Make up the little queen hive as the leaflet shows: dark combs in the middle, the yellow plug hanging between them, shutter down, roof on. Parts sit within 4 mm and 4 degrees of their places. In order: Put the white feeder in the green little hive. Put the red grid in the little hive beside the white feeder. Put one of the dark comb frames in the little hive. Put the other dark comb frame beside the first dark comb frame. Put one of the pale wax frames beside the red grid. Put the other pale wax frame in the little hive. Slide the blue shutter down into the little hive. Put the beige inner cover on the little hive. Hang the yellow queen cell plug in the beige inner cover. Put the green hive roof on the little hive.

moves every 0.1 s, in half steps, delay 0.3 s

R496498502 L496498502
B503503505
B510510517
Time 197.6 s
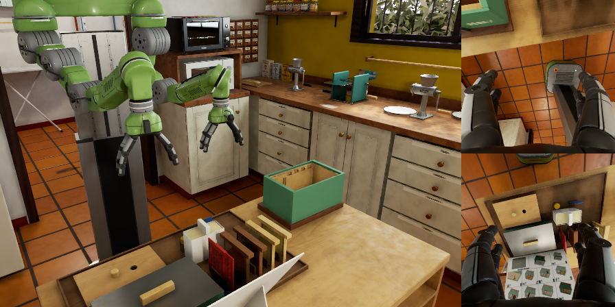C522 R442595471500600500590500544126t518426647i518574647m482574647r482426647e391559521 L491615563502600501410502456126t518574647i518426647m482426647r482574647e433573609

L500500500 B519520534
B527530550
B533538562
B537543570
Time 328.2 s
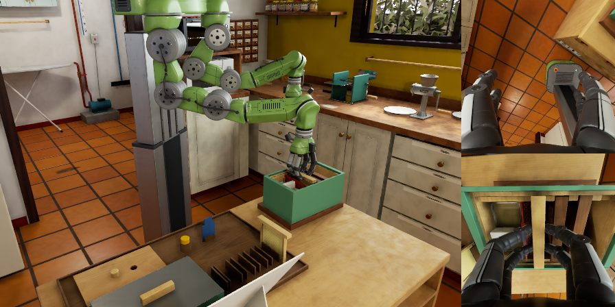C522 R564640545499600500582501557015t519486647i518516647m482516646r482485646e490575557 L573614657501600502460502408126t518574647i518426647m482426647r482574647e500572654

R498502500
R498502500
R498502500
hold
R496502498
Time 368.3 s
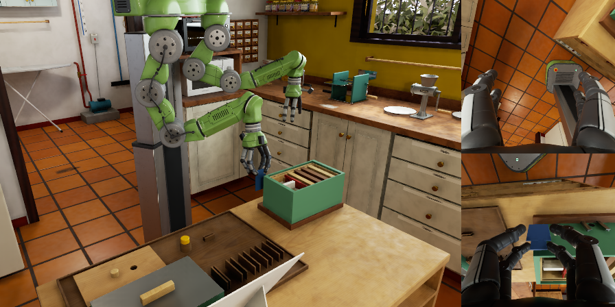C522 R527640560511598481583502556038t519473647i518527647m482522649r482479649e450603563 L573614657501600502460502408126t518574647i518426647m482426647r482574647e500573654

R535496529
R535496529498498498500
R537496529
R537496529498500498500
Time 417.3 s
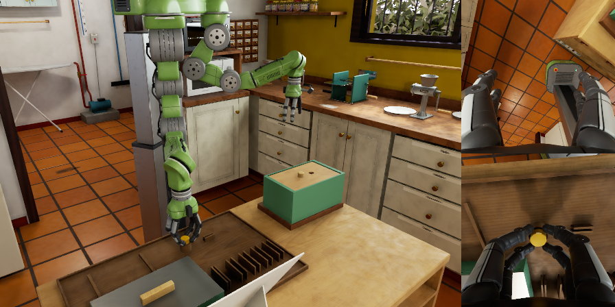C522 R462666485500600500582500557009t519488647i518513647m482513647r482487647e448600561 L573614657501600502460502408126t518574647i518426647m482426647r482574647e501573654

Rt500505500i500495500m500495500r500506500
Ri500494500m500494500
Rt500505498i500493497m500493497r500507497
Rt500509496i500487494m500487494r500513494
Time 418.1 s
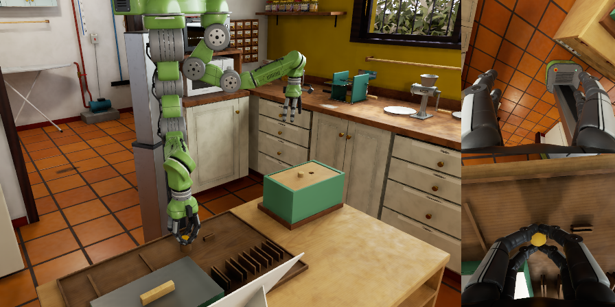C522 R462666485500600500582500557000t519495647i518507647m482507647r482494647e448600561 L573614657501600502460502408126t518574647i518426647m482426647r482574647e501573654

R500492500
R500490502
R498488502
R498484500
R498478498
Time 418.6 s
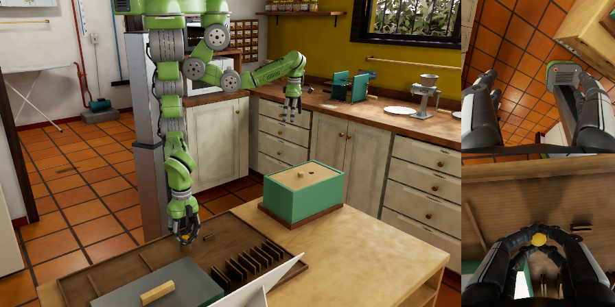C522 R462665485499600500582501557000t519495647i518508647m482507647r482494647e448600561 L573614657501600502460502408126t518574647i518426647m482426647r482574647e501573654

R498478500
R498480502
R498480502
R498480500
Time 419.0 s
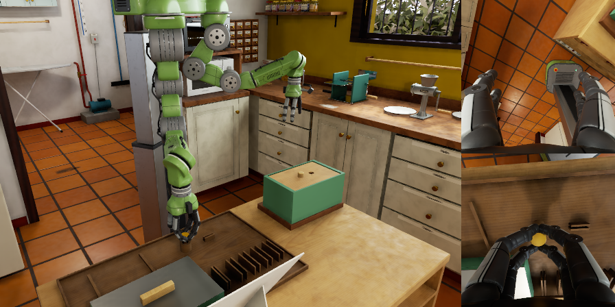C522 R462661485500600500582501557000t519495647i518508647m482507647r482494647e448599561 L573614657501600502460502408126t518574647i518426647m482426647r482574647e501573654

R498480500
R500478500
R500480502
R498484502
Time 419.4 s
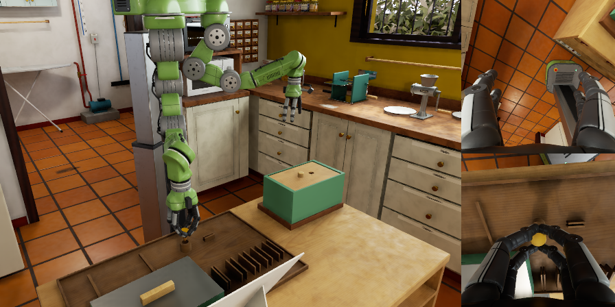C522 R462658485500600500582501557000t519495647i518508647m482507647r482494647e448598561 L573614657501600502460502408126t518574647i518426647m482426647r482574647e501573654

R498488502
R498492502
hold
R498498500
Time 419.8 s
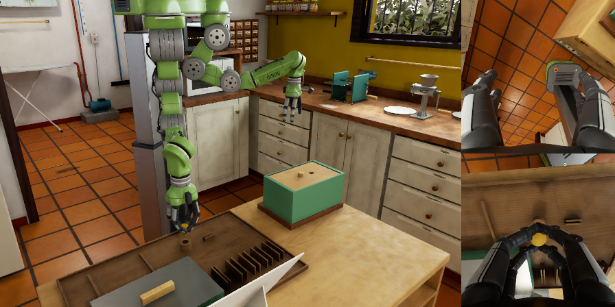C522 R462654485500600500582501557000t519495647i518508647m482507647r482494647e448597561 L573614657501600502460502408126t518574647i518426647m482426647r482574647e501573654

R498498500
hold
R500498502
R506492506
R514484511
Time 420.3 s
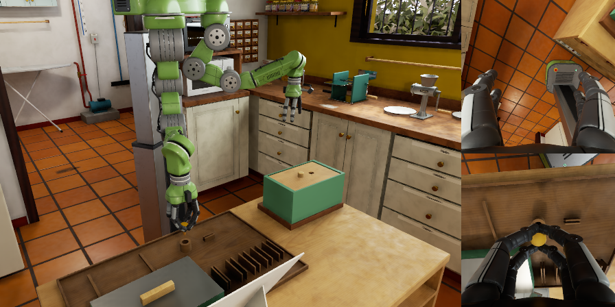C522 R462653485500600500582500557000t519495647i518508647m482507647r482494647e448597561 L573614657501600502460502408126t518574647i518426647m482426647r482574647e501573654

R521474515
R529466517
R539456524
R547448530e500486502
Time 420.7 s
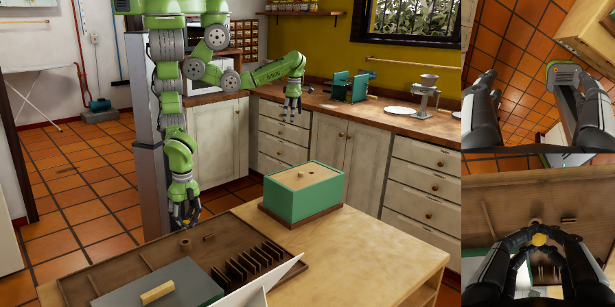C522 R464650486499600500582501557000t519495647i518508647m482507647r482494647e448596562 L573614657501600502460502408126t518574647i518426647m482426647r482574647e501573654

R551444532e500484500
R551446532
R553448532
R555454532
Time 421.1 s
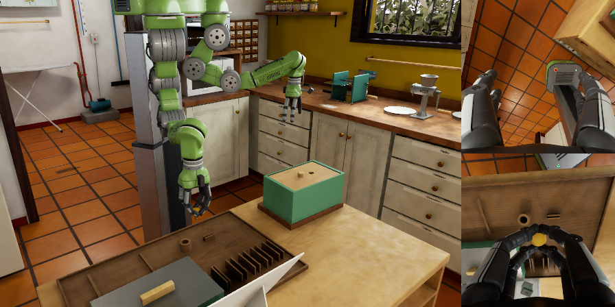C522 R474640492499600499582501557000t519495647i518508647m482507647r482494647e447593563 L573614657501600502460502408126t518574647i518426647m482426647r482574647e500572654

R559460532
R559470534
R563478538
R565484538
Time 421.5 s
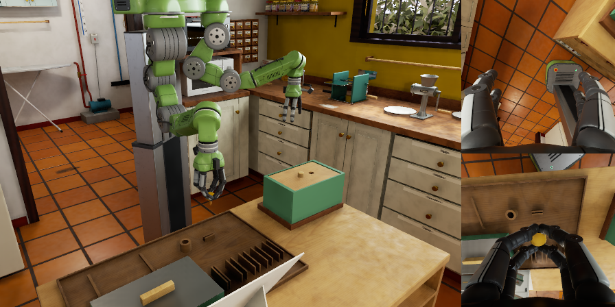C522 R487630499499600499582501557000t519495647i518508647m482507647r482494647e448588562 L573614657501600502460502408126t518574647i518426647m482426647r482574647e500572654

R567486541
R566486543
R566486543
R567488541
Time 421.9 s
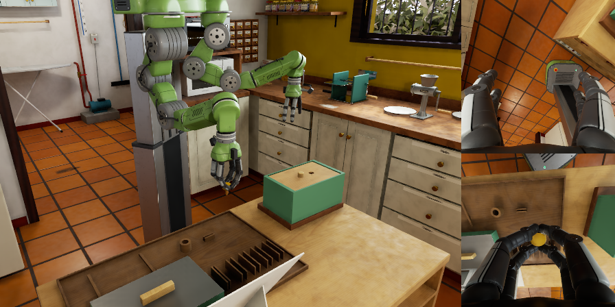C522 R499627506499600499582501557000t519495647i518508647m482507647r482494647e450585560 L573614657501600502460502408126t518574647i518426647m482426647r482574647e500572654

R567490539
R567490539
R566490543
R566488545e538492491
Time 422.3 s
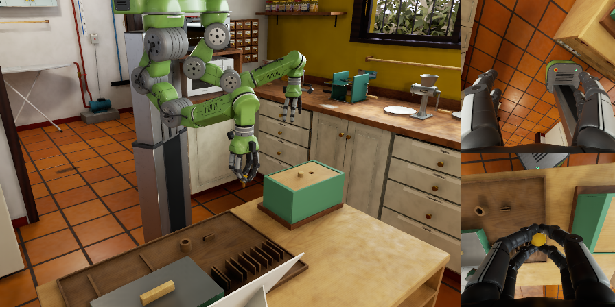C522 R513625514499600499582501557000t519495647i518508647m482507647r482494647e455582557 L573614657501600502460502408126t518574647i518426647m482426647r482574647e500572654

R566488545e542492492
R568488543e548490492
R569490541e550488494
R567492541e548490496
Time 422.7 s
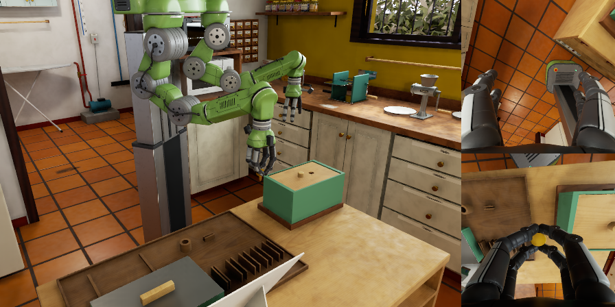C522 R528623522499600500582501557000t519495647i518508647m482507647r482494647e463580555 L573614657501600502460502408126t518574647i518426647m482426647r482574647e500572654

R562496542e546490500
R564496544e548490502
R564496544e550488504
R566496545e556490504 Le502498500
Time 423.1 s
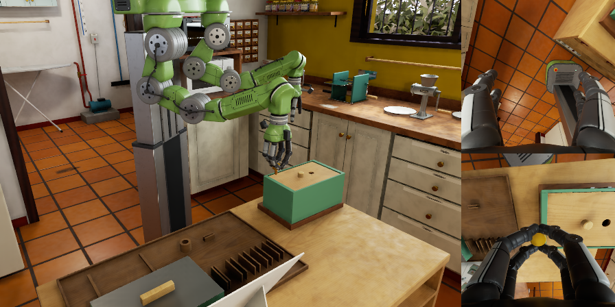C522 R544622532499600500582501557000t519495647i518508647m482507647r482494647e473577555 L573614657501600502460502408126t518574647i518426647m482426647r482574647e500572654

R564498546
R564500546
R562500544
R560502542
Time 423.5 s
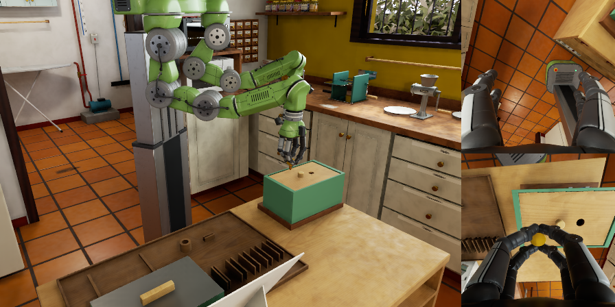C522 R556621540499600500582501557000t519495647i518508647m482507647r482494647e485575555 L573614657501600502460502408126t518574647i518426647m482426647r482574647e500572654

R555510538
R547518534
R533526525
R521530519
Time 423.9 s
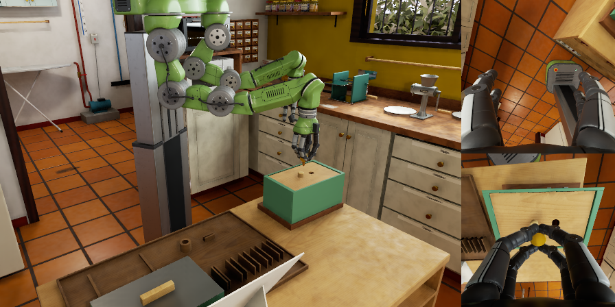C522 R569623549499600500582501557000t519495647i518508647m482507647r482494647e496571558 L573614657501600502460502408126t518574647i518426647m482426647r482574647e500572654

R510528510
R504520504
R500510502
R498502500
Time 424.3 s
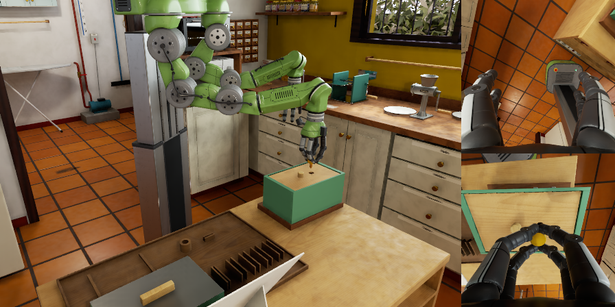C522 R575628553499600500582501557000t519495647i518508647m482507647r482494647e501572559 L574614657501600502460502408126t518574647i518426647m482426647r482574647e500572654

hold
hold
hold
hold
R496498498
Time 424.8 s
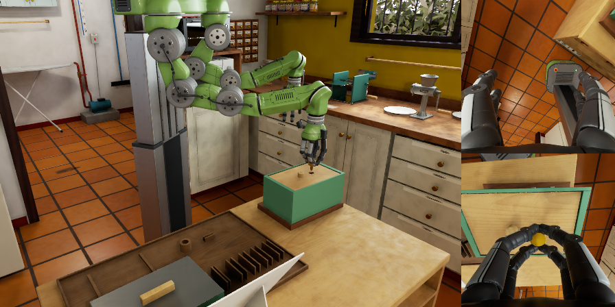C522 R575630553499600500582501557000t519495647i518508647m482507647r482494647e500572559 L573614657501600502460502408126t518574647i518426647m482426647r482574647e500572654

hold
R496498498
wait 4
R498500500
R498502500
R496504500
R496504500
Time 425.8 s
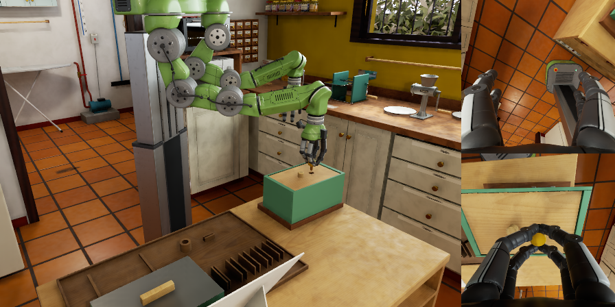C522 R575630553500600500582501557000t519495647i518508647m482507647r482494647e500572559 L573614657501600502460502408126t518574647i518426647m482426647r482574647e500572654

R496506500
R498506500
R498508500
R498506500
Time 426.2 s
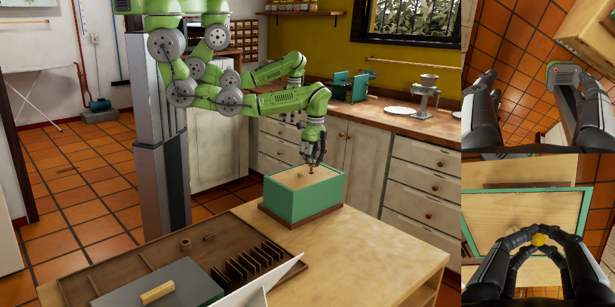C522 R575631553499600500582501557000t519495647i518508647m482507647r482494647e500573559 L573614657501600502460502408126t518574647i518426647m482426647r482574647e500572654

R496506500
R496506500
R496508500
R498508500
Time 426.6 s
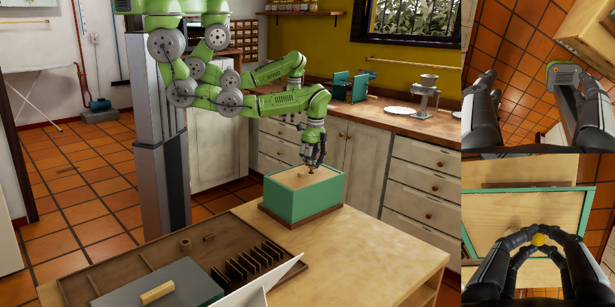C522 R575633553499600500582501557000t519495647i518508647m482507647r482494647e500574559 L573614657501600502460502408126t518574647i518426647m482426647r482574647e500572654

R498508500
R498508500
R498506500
R498506498
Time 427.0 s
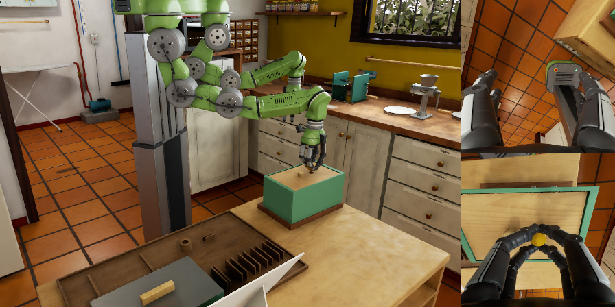C522 R575635553499600500582501557000t519495647i518508647m482507647r482494647e500574559 L573614657501600502460502408126t518574647i518426647m482426647r482574647e500572654

R496506498
R496508498
R496508500
R498506500
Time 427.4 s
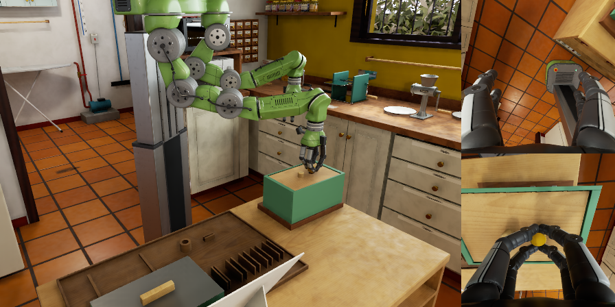C522 R575636553499600500582501557000t519495647i518508647m482507647r482494647e500575559 L573614657501600502460502408126t518574647i518426647m482426647r482574647e500572654

R498506500
R496506500
R496504500
hold
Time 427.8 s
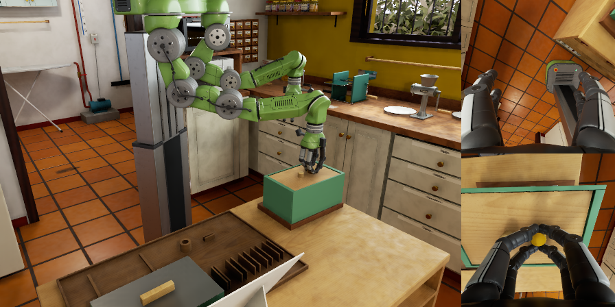C522 R575638553499600500582501557000t519495647i518508647m482507647r482494647e500575559 L573614657501600502460502408126t518574647i518426647m482426647r482574647e500572654

R496498500
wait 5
Rt499506496i500489495m500490495r500510495
Rt499500498i500496497m500497497r500503497
Rt499491499i500506499m500507499r500493499
Rt499488500i500511500m500511500r500489500
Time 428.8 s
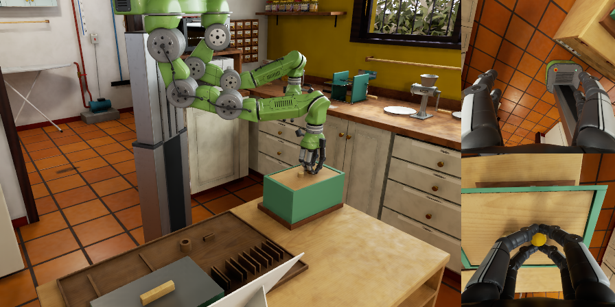C522 R575638553500600500582501557000t519495647i518508647m482507647r482494647e500576559 L573614657501600502460502408126t518574647i518426647m482426647r482574647e500572654

Rt499488501i500512501m500512501r500488501
hold
Rt500498500i500503500m500503500r500497500
Ri500499500
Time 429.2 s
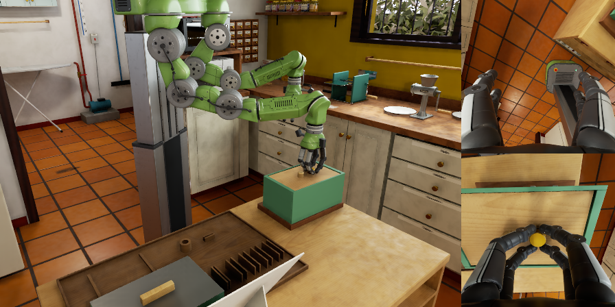C522 R575638553499600500582501557017t518483646i518516646m482516646r482484646e500576559 L573614657501600502460502408126t518574647i518426647m482426647r482574647e500572654

Ri500499500m500499500r500501500
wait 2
R498492500
R498486500
R498478498
R498474498
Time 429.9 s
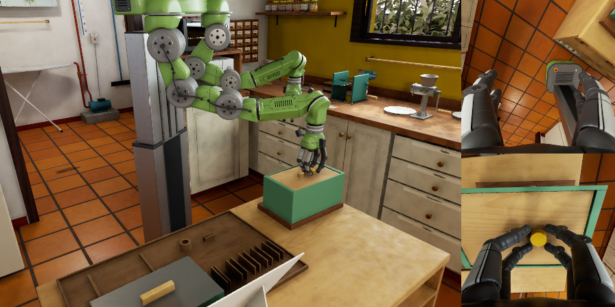C522 R575638553499600500582501557021t518482646i518518647m482518646r482482646e500575559 L573614657501600502460502408126t518574647i518426647m482426647r482574647e500572654

R498472498
R498472500
R496476500
R496482500
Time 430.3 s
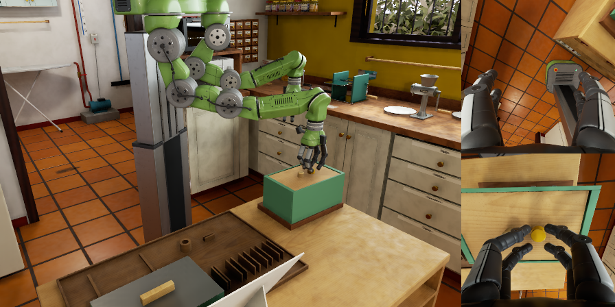C522 R575634553500600500582500557021t518482646i518518647m482518646r482482646e500574559 L573614657501600502460502408126t518574647i518426647m482426647r482574647e500572654

R496492500
hold
hold
R490498492500502500500t500494500i500506500m500506500r500494500
